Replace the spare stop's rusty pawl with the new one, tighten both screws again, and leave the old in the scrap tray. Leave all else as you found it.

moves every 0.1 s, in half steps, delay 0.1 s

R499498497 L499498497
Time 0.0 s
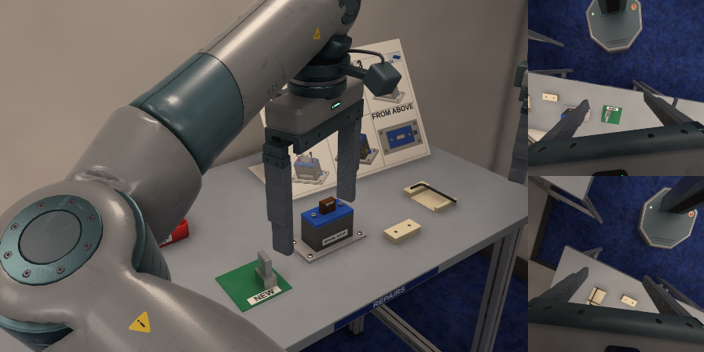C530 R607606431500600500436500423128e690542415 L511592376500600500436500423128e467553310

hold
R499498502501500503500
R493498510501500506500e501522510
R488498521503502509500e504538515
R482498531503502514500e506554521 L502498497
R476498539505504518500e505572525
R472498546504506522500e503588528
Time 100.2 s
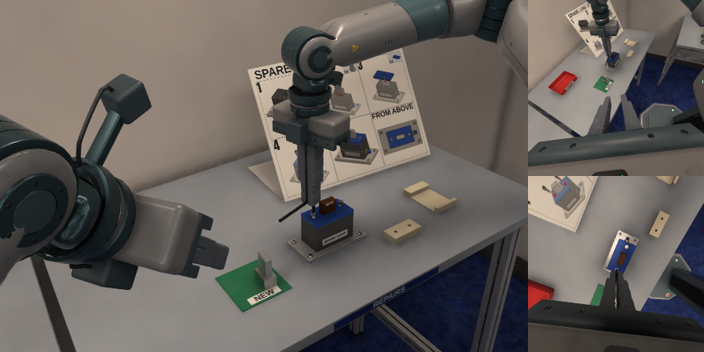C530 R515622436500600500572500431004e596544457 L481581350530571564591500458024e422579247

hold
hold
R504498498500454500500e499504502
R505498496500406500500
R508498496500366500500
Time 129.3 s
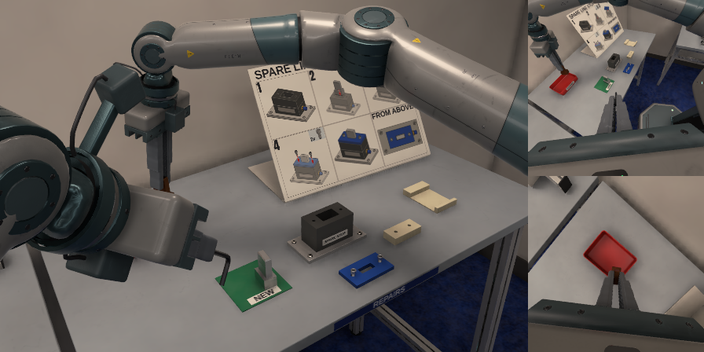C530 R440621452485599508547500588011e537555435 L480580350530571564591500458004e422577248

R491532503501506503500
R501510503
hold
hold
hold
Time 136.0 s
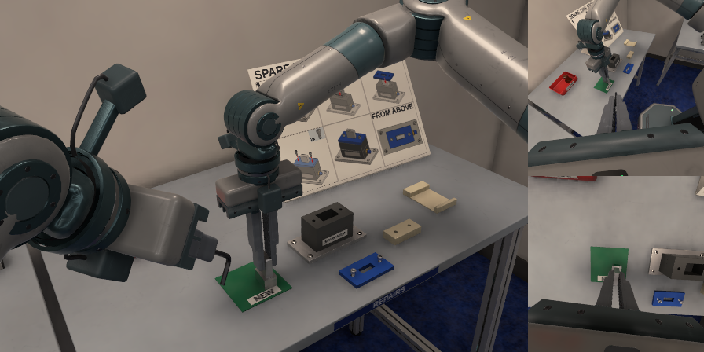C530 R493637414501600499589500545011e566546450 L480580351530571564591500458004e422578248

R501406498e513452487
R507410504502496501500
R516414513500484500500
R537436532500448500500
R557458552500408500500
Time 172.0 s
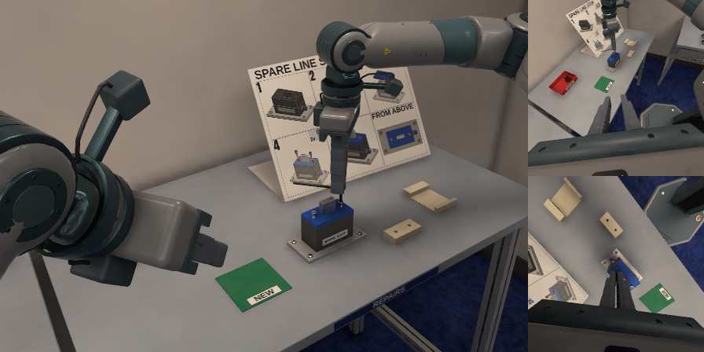C530 R529623445499600501450500414004e612564462 L480581351530571564591500458024e422579247

R508504503500654500500e501492498
R509504501500656500500e504488498
R509504501500656500500e504488498
R510504499500656500500e504488498
R508504498498656499500
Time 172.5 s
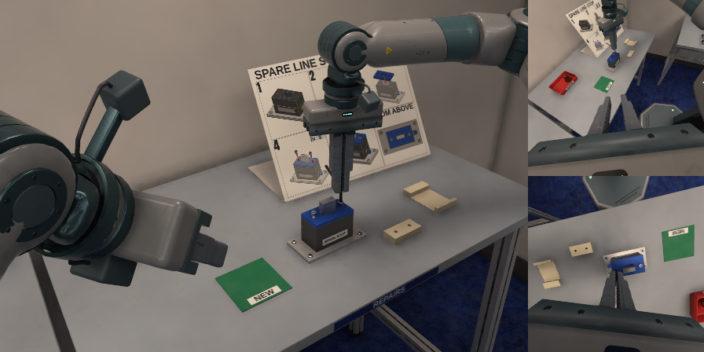C530 R529623445500600502400500502004e613561462 L480581351530571564591500458024e422579248

R509504497498656499500
R508504496500656500500
R507504493500656500500e504488498
R507504493500656500500
R506504492500656500500
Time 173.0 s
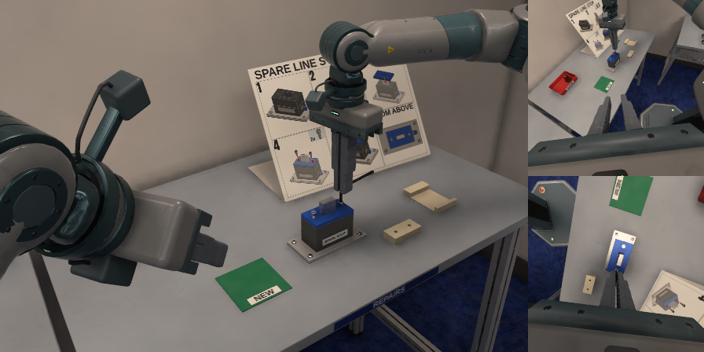C530 R530623445501600501454500589004e614559461 L480581351530571564591500458024e422579248

R504504491500656500500
R503504492500656500500e497488498
R501504491500654500500e499484497
R500504493500654500500e495484497
R498504492500656500500
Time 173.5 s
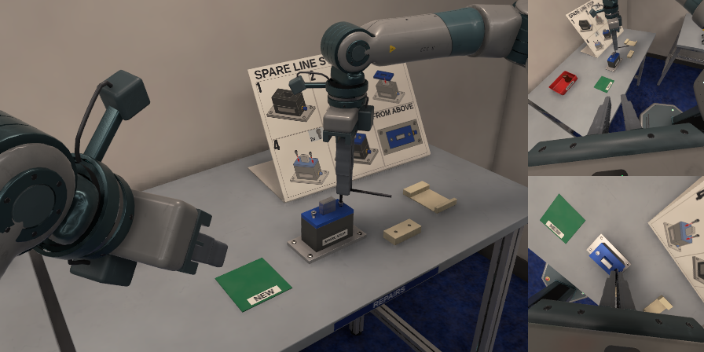C530 R530623445501600499556500583004e614557460 L480581350530571564591500458024e422579247

R497504493500656500500
R496504495500656500500e492486497
R495504497500656500500
R496504499498656499500
R496504499498656499500e492486497
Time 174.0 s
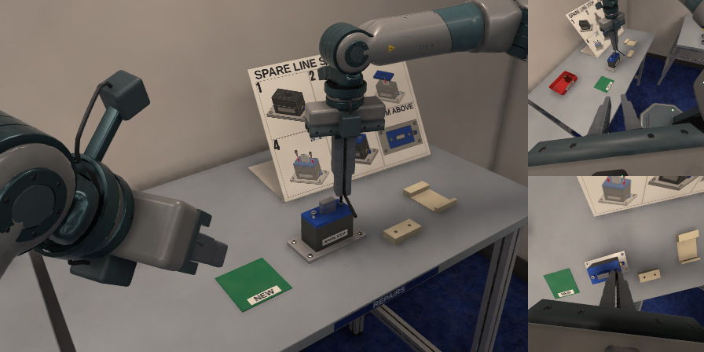C530 R529623444500600499600500491004e613554460 L480581350530571564591500458024e422579247

R497504501500652500500
R498496499
R501486498500536500500
R504482498500460500500e498496499
R507484497500402500500e500502500
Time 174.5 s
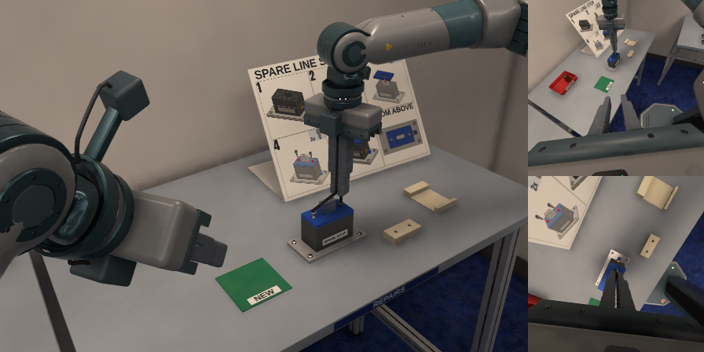C530 R529622444499600499579500439004e613552459 L480581351530571564591500458024e422579247

R507490497500370500500e501508503
R508496498500354500500e499516504
R507498500500350500500
R509500501500348500500
R509498501500348500500e498516503
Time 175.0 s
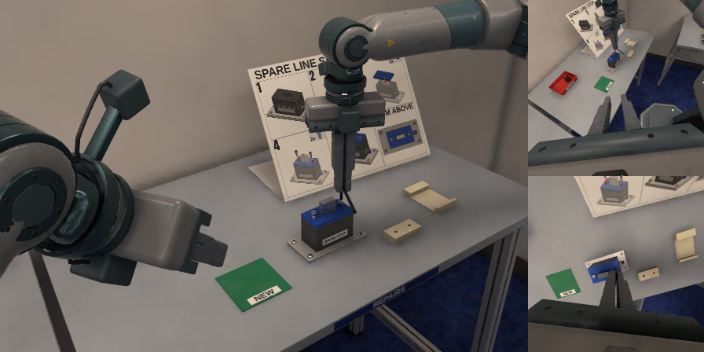C530 R530621445500600499595500531004e613555460 L480581351530571564591500458024e422579247

R508498503500348500500e501512503
R505498503500348500500e498512503
R502498504500348500500
R501498506500348500500
R501500506500348500500e493514503
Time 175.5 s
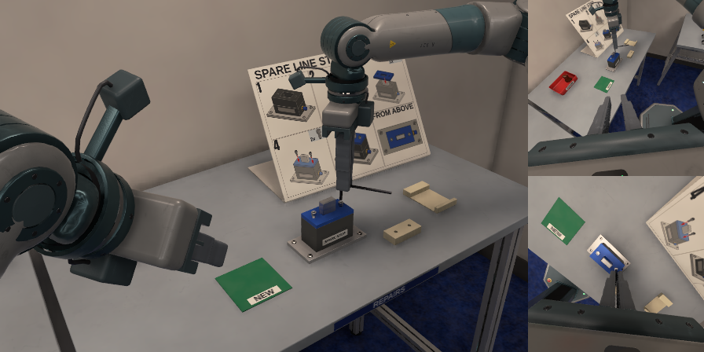C530 R530621445501600500520500598004e614558461 L480581351530571564591500458024e422578247

R499498504500348500500
R499498504500348500500
R498498503500346500500e493512503
R496498502500346500500
R494498501500348500500
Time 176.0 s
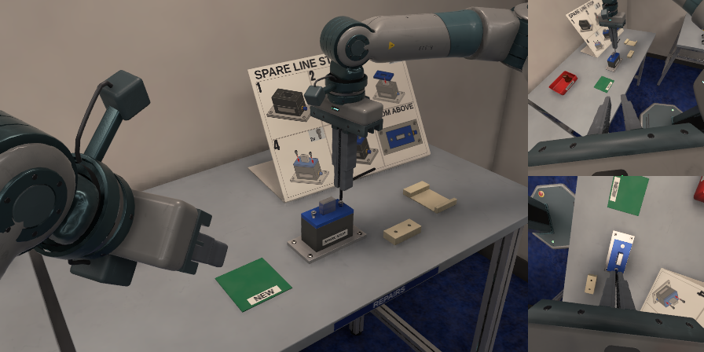C530 R530621445501600501423500564004e613560461 L480581351530571564591500458024e422579247

R494498501500348500500e489510502
R496498499500348500500
R495498497500348500500
R496498495500348500500
R494498494500348500500e489508502
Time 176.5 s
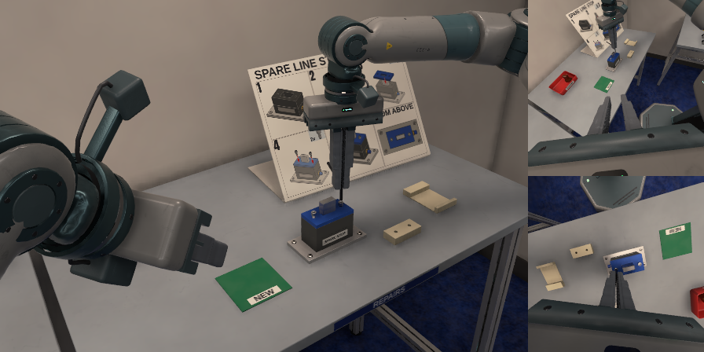C530 R529621445500600501406500465004e612563462 L480581351530571564591500458024e422579247

R496498495500348500500
R497500493502356501500
R500504493502368501500
R502510494502402501500
R501516496500442500500
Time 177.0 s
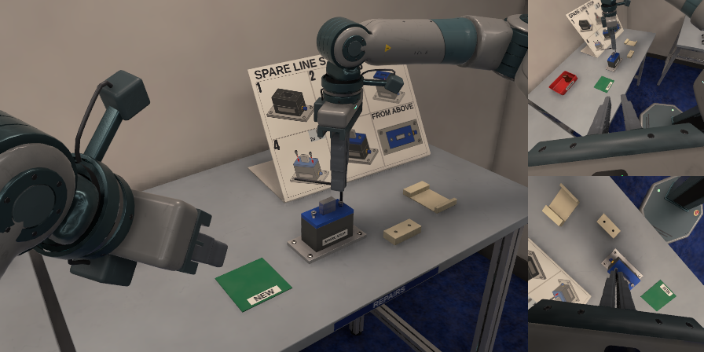C530 R529622445499600500475500403004e611565462 L480581351530571564591500458024e422579247

R501514498
hold
hold
hold
R502508501
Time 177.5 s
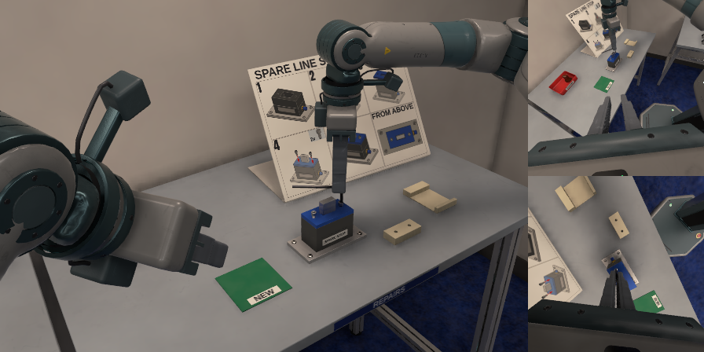C530 R529623445499600500486500401004e611566462 L480581350530571564591500458024e422579247

R503498499
R502498501
R500498500
R499498497
R501498496
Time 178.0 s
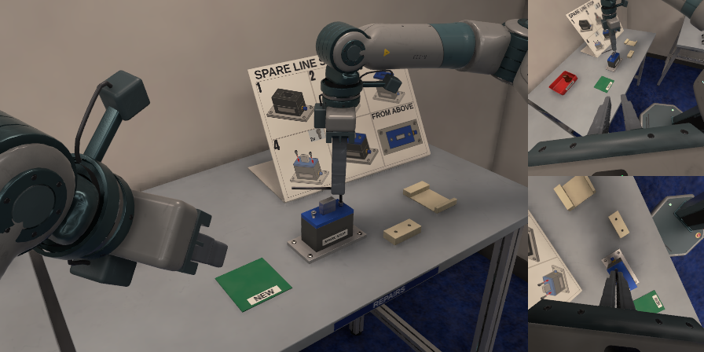C530 R529623445499600500486500401004e611566462 L480581351530571564591500458024e422579247

Re494490498
R503498495
R502500497
R501502498
R501504498
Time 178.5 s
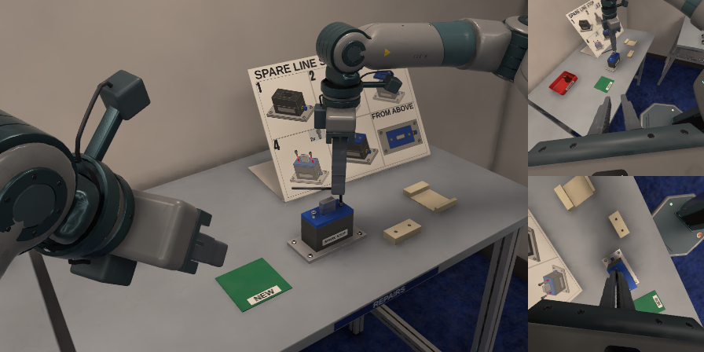C530 R529623445499600501486500401004e611565462 L480581351530571564591500458024e422579248

hold
hold
R502504501500548500500
R503504502500596500500
R504504505500636500500
R505504503500650500500e501490498
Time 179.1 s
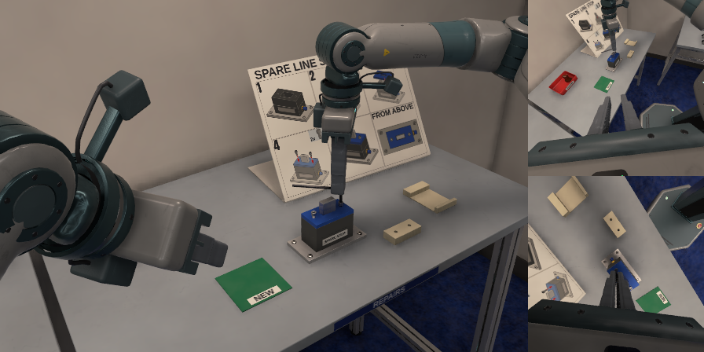C530 R529623445499600501458500409004e611565462 L480581351530571564591500458024e422579247

R505504503500654500500
R506504502500654500500
R507504500500654500500
R508504498499654502500e504492498
R508504498499654502500
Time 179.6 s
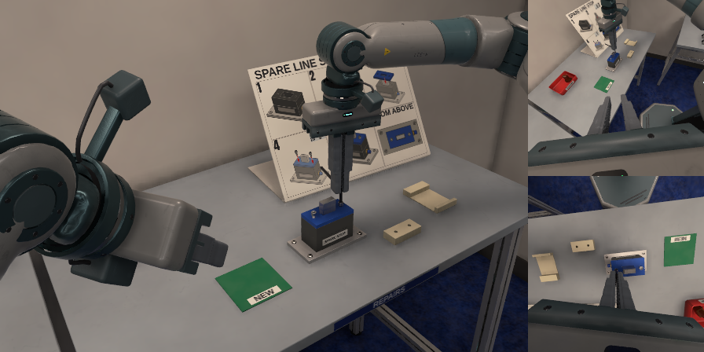C530 R529623445501600502400501492004e612563462 L480581351530571564591500458024e422579247

R508504496499656502500
R508504496500656500500e506492499
R506504494500656500500e499486497
R504504493500654500500
R503504492500654500500
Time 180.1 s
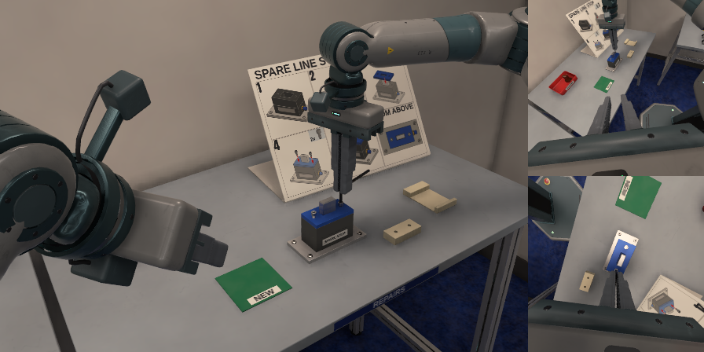C530 R530623445501600500445500584004e613560461 L480581351530571564591500458024e422579247

R501504491500654500500
R501504491500656500500e501490498
R498504492502656501500e499484497
R498504492502656501500
R497504493502654501500
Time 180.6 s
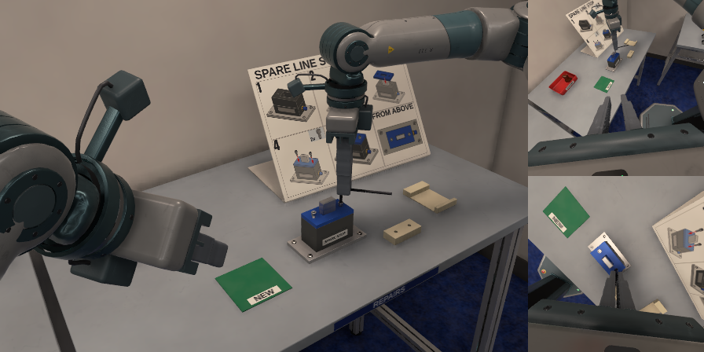C530 R530623445501600499547500588004e613558461 L480581351530571564591500458024e422579248

R494504494500654500500
R493504496499654502500e492488497
R494504498500654500500e495482497
R494504498500654500500
R496504499500656500500
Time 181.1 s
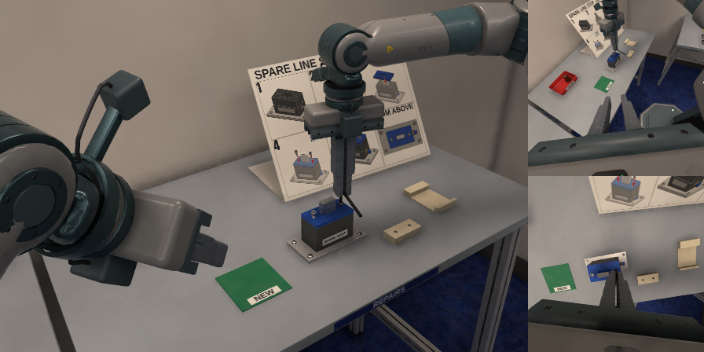C530 R529623444500600499600500501004e613555460 L480581351530571564591500458024e422579248

R496502502500652500500
R499496502
R503486499500536500500
R504482498500458500500e498494499
R508484496500402500500e498496499
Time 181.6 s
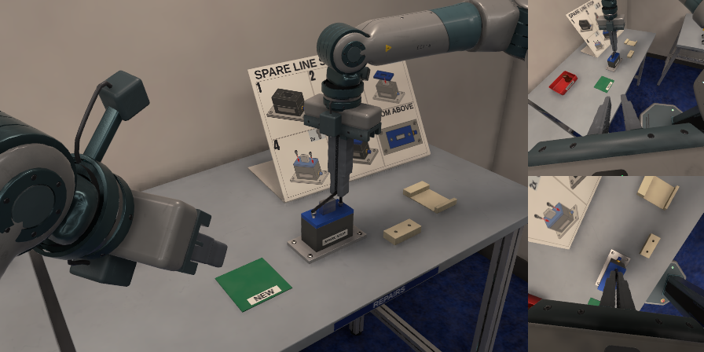C530 R529623444499600499576500435004e613554460 L480581351530571564591500458024e422579247

R508490496500368500500
R508496498500354500500
R507498500500350500500
R508500503500348500500e501520506
R508500503500348500500e502514504
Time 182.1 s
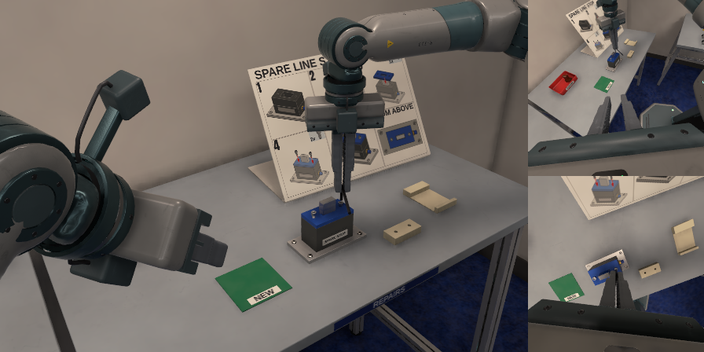C530 R530621445501600499598500521004e613556460 L480581351530571564591500458024e422579247

R505498503499348502500e501512503
R505498503499348502500
R504498505500348500500
R502498504500348500500e498512503
R501498506500348500500
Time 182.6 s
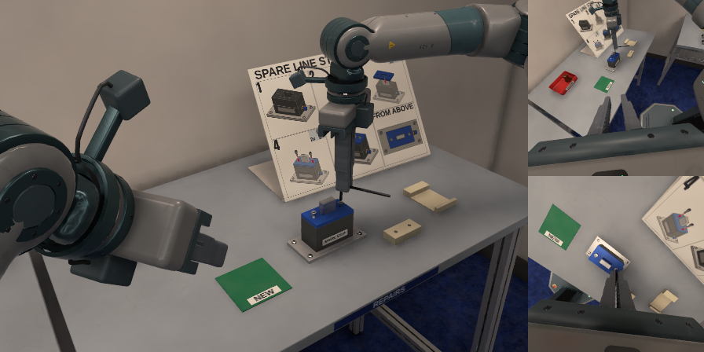C530 R530621445501600499530500595004e614559461 L480581351530571564591500458024e422579247

R499498504500348500500
R497498505500348500500
R497498505500348500500e493512503
R496498502500348500500
R494498501500348500500
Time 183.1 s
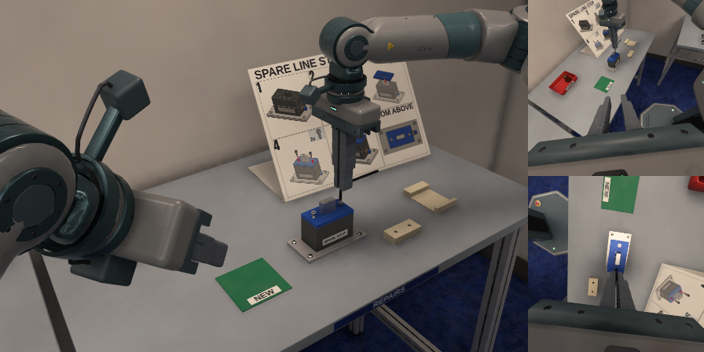C530 R529621445501600501431500572004e613561461 L480581351530571564591500458024e422579248

R494498498500348500500e491512503
R494500498500348500500
R495498497500346500500
R495498497500346500500e492506502
R496498495500346500500
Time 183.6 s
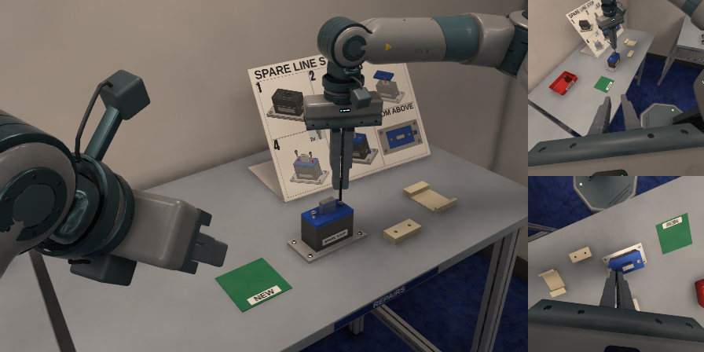C530 R529621445500600501407500464004e612564462 L480581351530571564591500458024e422579247

R497498493500348500500
R498500492500356500500
R498504492500370500500
R499508494500404500500e496510502
R501514496500444500500
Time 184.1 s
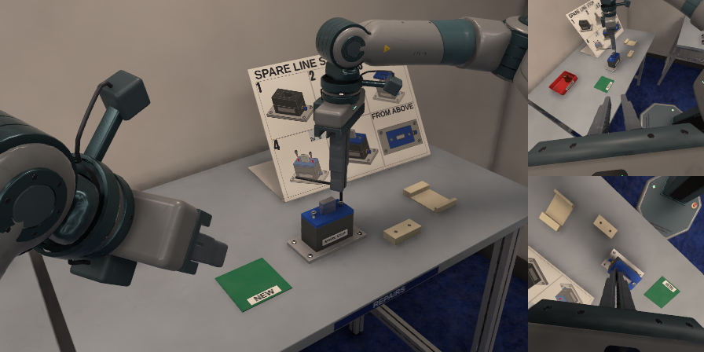C530 R529622445499600500469500405004e611566462 L480581351530571564591500458024e422579247

R502514497
hold
R502506497500498500500
hold
hold
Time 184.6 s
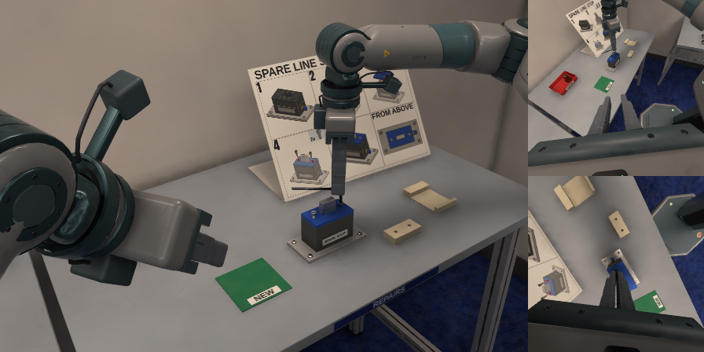C530 R529623445499600501486501401004e611566462 L480581351530571564591500458024e422579248

R503504499500548500500
R503504502499596502500
R505504503499636502500e501492498
R507504504497650501500
R508504503498654499500
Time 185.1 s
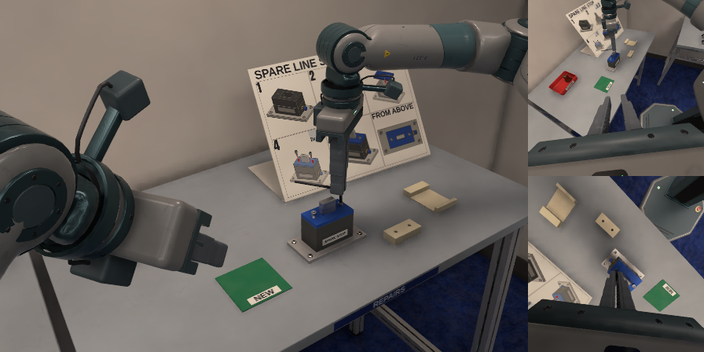C530 R529623445499600502441500419004e612565462 L480581351530571564591500458024e422579247

R508504503498656499500
R509504501498656499500e501490498
R508504498500656500500e504488498
R509504497500656500500
R508504496500656500500
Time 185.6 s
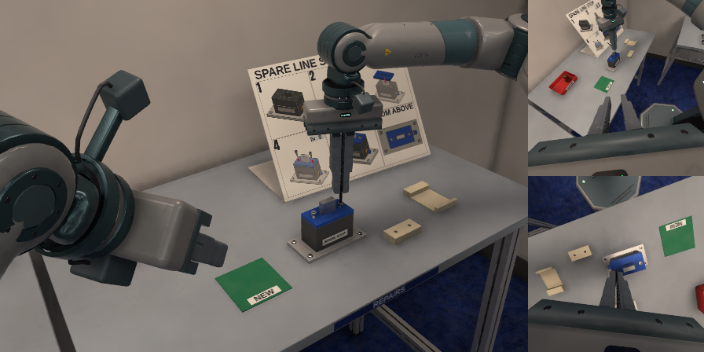C530 R529623445500600501401500513004e613563462 L480581351530571564591500458024e422579247

R506504494500656500500e503492499
R507504493499656502500e499488497
R506504492500656500500e501488498
R504504491499656502500e501492498
R503504492499656502500e497492498
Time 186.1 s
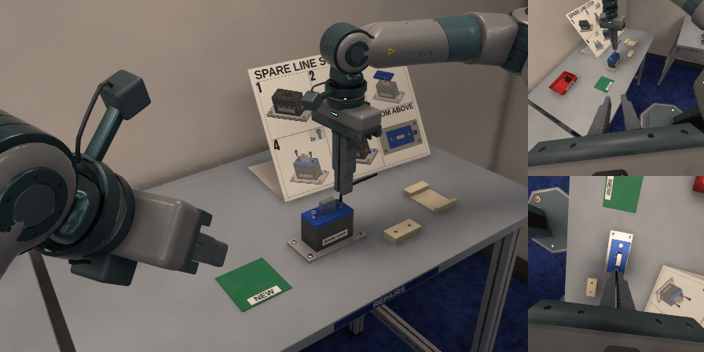C530 R530623445501600501464500593004e613561461 L480581351530571564591500458024e422579247

R501504491500656500500e498492499
R500504493500656500500e497488498
R498504492500656500500
R497504493500656500500
R494504494500654500500
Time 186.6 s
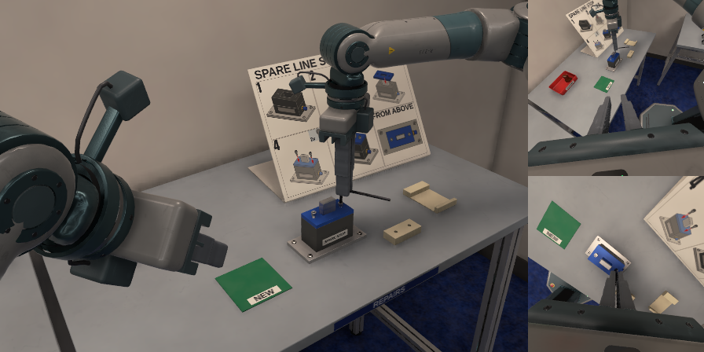C530 R530623445501600499565500576004e613559461 L480581350530571564591500458024e422579247

R494504494500654500500e494488498
R495504497500656500500e492486497
R494504498500656500500
R494504501500656500500
R494504501500652500500e495484497
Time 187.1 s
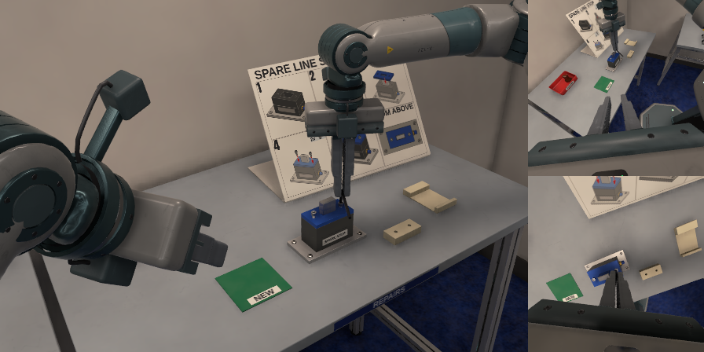C530 R529623444500600499598500480004e612556460 L480581350530571564591500458024e422579247

R497496501
R500486500500538500500
R504484498500460500500
R507484497500402500500
R509492497500368500500
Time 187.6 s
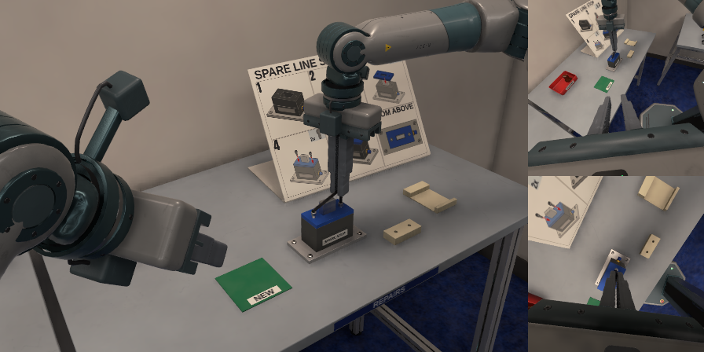C530 R529622444499600499583500444004e613555460 L480581351530571564591500458024e422579247

R508496498500354500500e502514504
R507498500500350500500
R507498500500348500500
R507498500500348500500e502514504
R508498503500348500500
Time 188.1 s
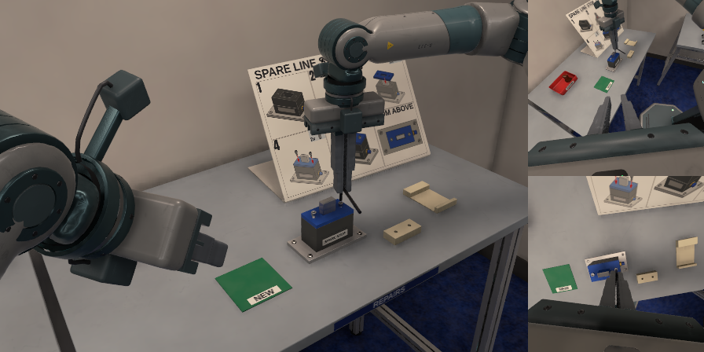C530 R530622445501600499591500541004e613558461 L480581351530571564591500458024e422579247

R505498503499348502500
R504500505500348500500e498514503
R501498506500348500500
R501498506500348500500
R499498504500348500500e496512502
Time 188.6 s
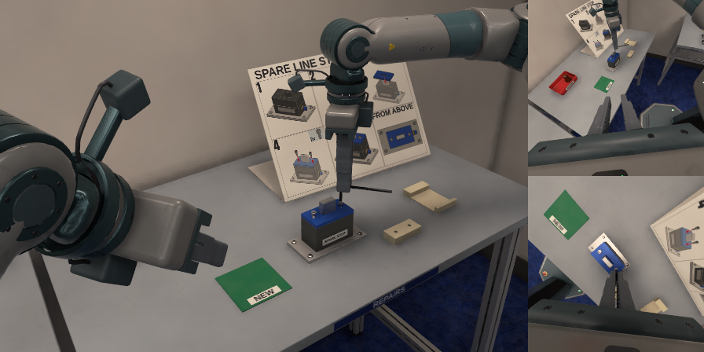C530 R530621445501600500509500600004e613561461 L480581351530571564591500458024e422578247

R499498504500348500500
R497498505500348500500
R495498504500348500500e493510503
R494500501500346500500
R494498501500346500500
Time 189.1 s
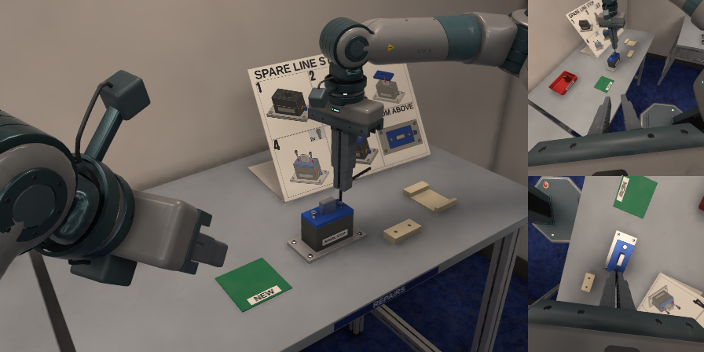C530 R529622445501600501417500556004e613563462 L480581351530571564591500458024e422579248

R494498498500348500500e489510502
R495498497500348500500
R493498496500348500500
R496498495500348500500e487506501
R497498493500348500500
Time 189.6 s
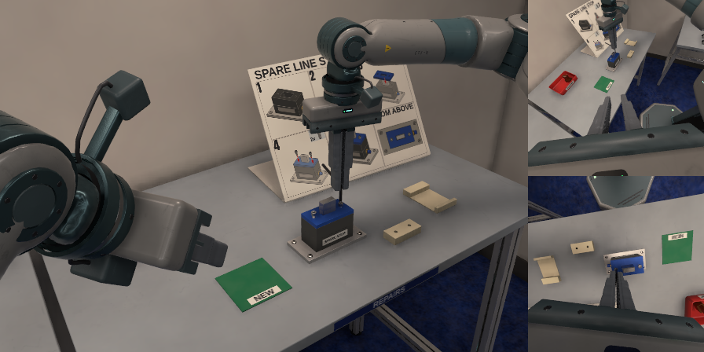C530 R529622445500600501411500455004e611565462 L480581351530571564591500458024e422579247

R498500492500356500500
R498502492502368501500
R499510494502402501500
R501516496
R502514497500476500500
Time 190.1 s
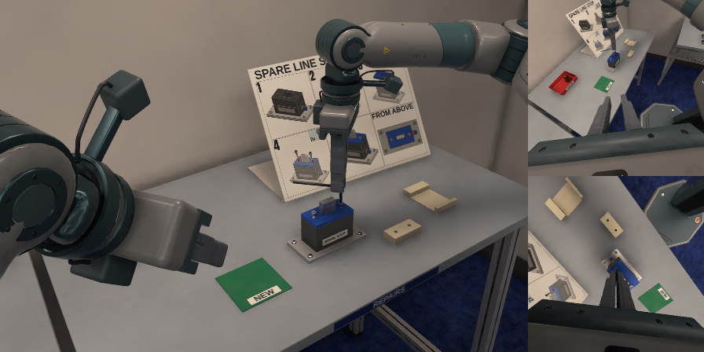C530 R529623445499600500480500402004e611568463 L480581351530571564591500458024e422579247

R502510497
hold
hold
R503504499498548499500e498492499
R502504501498596499500
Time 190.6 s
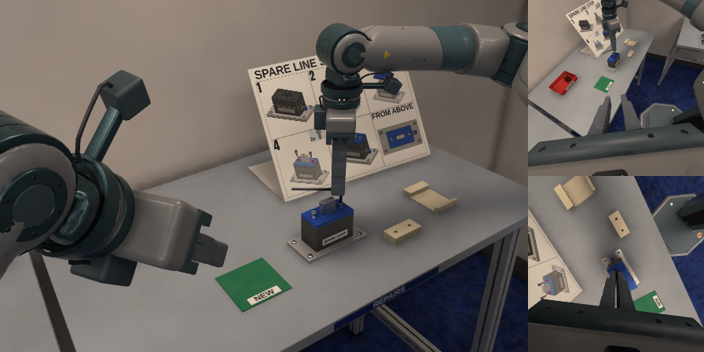C530 R529623445499600501486501401004e611568463 L480581351530571564591500458024e422579247

R503506502500636500500e505470496
R505506503500650500500
R508506503500654500500e508474496
R508506503499656502500e507486497
R509506501497656501500e507486497
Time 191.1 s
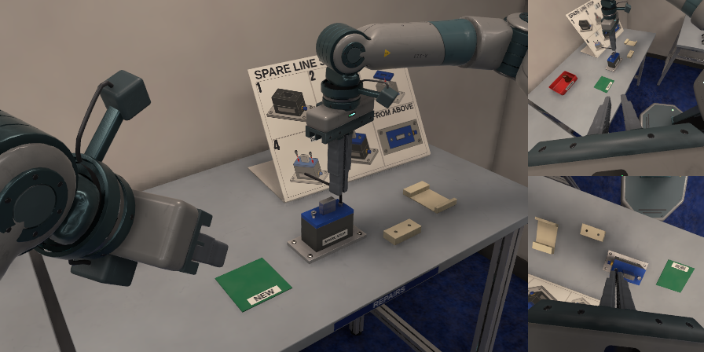C530 R529624445500600502413501451004e612563462 L480581350530571564591500458024e422579247

R508506498499656502500
R509506497500656500500
R508506496500656500500
R507506493498656499500e501492498
R507506493497656501500e504490498
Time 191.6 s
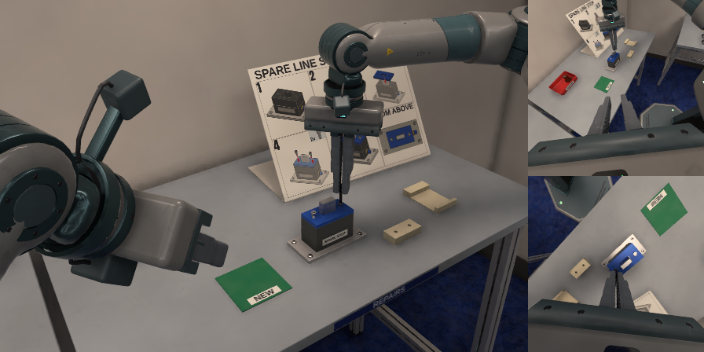C530 R529624445501600502415500553004e613561461 L480581351530571564591500458024e422579247

R506506492499654502500e502486497
R504504491499650502500e498496499
R502504489500648500500e497502501
R501504491500648500500e497500501
R499504490500652500500
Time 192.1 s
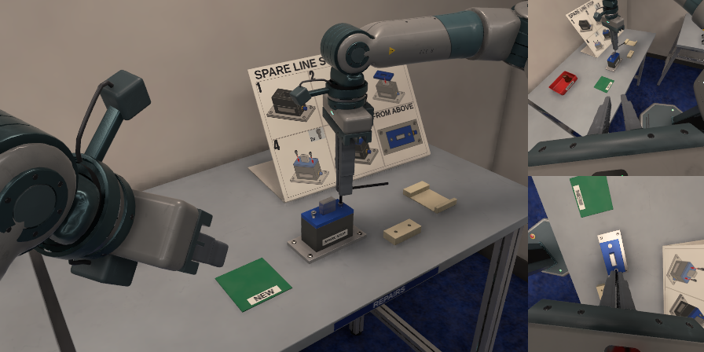C530 R530624445502600500503500600004e613559461 L480581351530571564591500458024e422579248

R498506492499654502500
R496506492499656502500
R494506494500656500500e494488498
R496506495500656500500e492486497
R495506497500656500500
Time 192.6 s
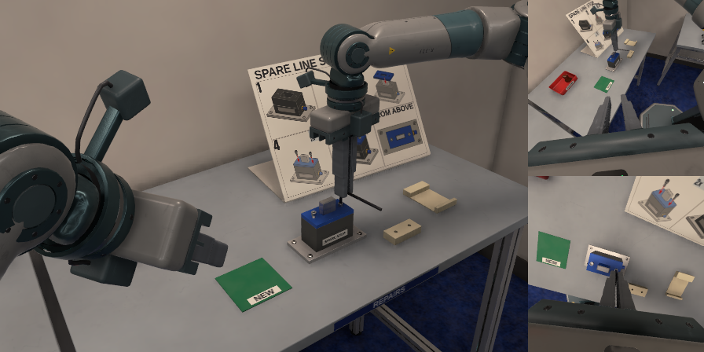C530 R530624444500600499589500546004e613557461 L480581350530571564591500458024e422579247

R494506498500656500500
R496506499500656500500e492486497
R494506501500654500500e492476494
R497498501500614500500
R500488500500552500500
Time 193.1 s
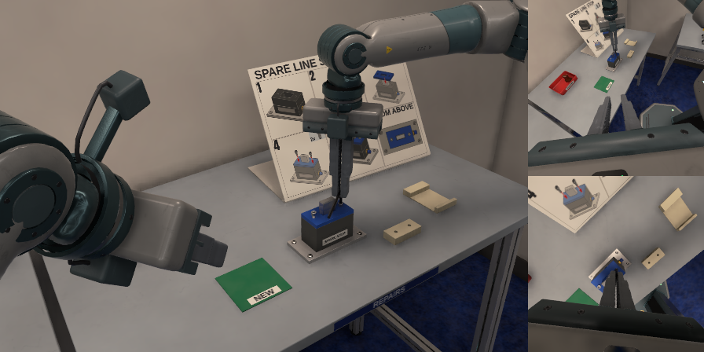C530 R529624444499600499584500445004e612553460 L480581350530571564591500458024e422579247

R504484498500474500500
R505484496500412500500e500500500
R508490496500374500500e499506502
R509496497500356500500e501510503
R508498498500350500500e499516504
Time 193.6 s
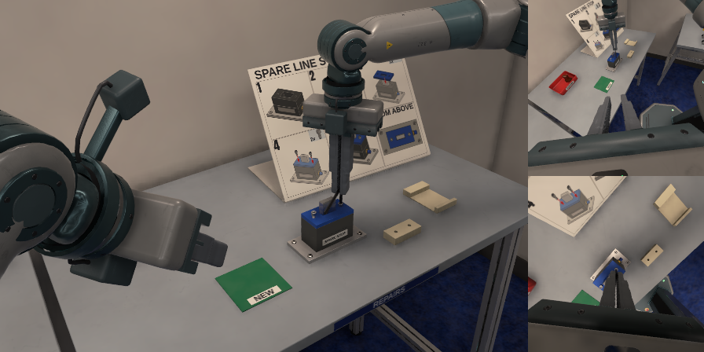C530 R529622444500600499597500475004e613553460 L480581351530571564591500458024e422579248

R509498501500348500500
R506498502500348500500
R507498504500348500500e499518504
R505500503500348500500e502514504
R504498505500348500500
